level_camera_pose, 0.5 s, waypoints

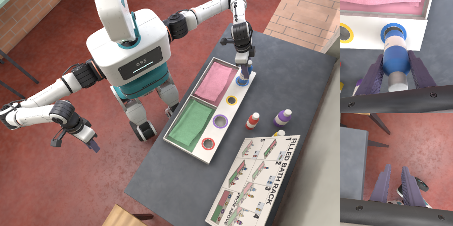R -410 859 250, 0 98 -18, -86 10 51, 22. L 279 941 633, 29 95 -10, 32 0 95, 47. Base. Camera 1063, -10 91 41, 99 11 0
R397715312500598482414510551022 L570735408529595490532500595047 B500500500

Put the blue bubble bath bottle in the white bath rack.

R397715313500598482414509551022 L569736408529595490532500595037
